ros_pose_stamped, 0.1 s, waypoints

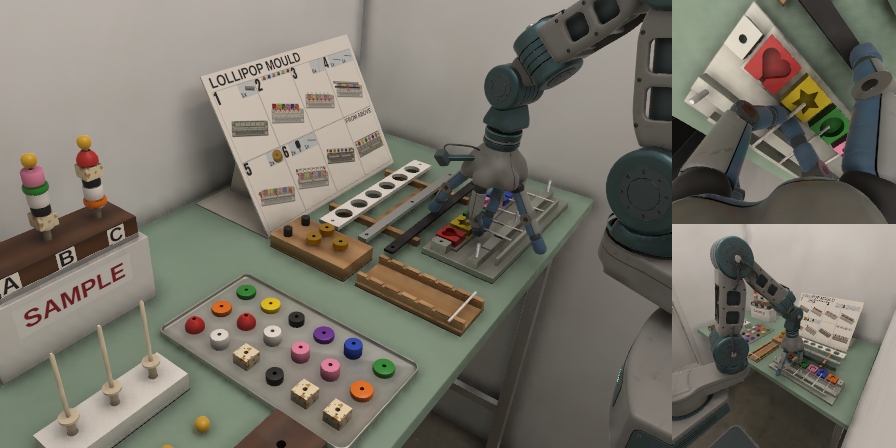R 480 -134 889, 3 0 -100, 0 -100 0, 0, tips 0 -9 158, 98 0 156, 0 9 158, -109 0 150. Base. Camera 143 758 1434, 51 -68 -52, -79 -62 4
pose: {position: {x: 0.4802, y: -0.1336, z: 0.8887}, orientation: {x: -1.000, y: 0.002, z: -0.014, w: 0.000}}
gripper: {position: 0.0000}
thumb: {thumb_x: 0.0000, thumb_y: -0.0093, thumb_z: 0.1575}
index: {index_x: 0.0977, index_y: 0.0000, index_z: 0.1558}
middle: {middle_x: 0.0000, middle_y: 0.0087, middle_z: 0.1577}
ring: {ring_x: -0.1090, ring_y: 0.0000, ring_z: 0.1503}
base: {forward: 0.0000, left: 0.0000, turn_left: 0.000}

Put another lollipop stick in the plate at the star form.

pose: {position: {x: 0.4803, y: -0.1335, z: 0.8870}, orientation: {x: -1.000, y: -0.003, z: -0.014, w: 0.000}}
thumb: {thumb_x: 0.0000, thumb_y: -0.0034, thumb_z: 0.1545}
index: {index_x: 0.0973, index_y: 0.0000, index_z: 0.1560}
middle: {middle_x: 0.0000, middle_y: -0.0014, middle_z: 0.1521}
ring: {ring_x: -0.1087, ring_y: 0.0000, ring_z: 0.1504}
